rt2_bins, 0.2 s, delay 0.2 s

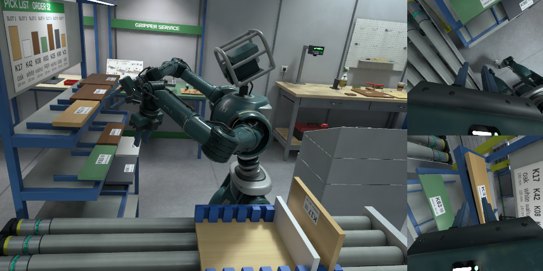R 582 36 1244, 81 28 -51, 53 -1 85, 30. L 444 226 1158, 21 -21 -96, -70 -71 0, 30. Base. Camera 366 1203 1580, -14 -92 -37, -99 11 8

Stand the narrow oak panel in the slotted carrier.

0 137 128 117 128 101 128 186 128 128 128 128 128 128 186 128 128 128
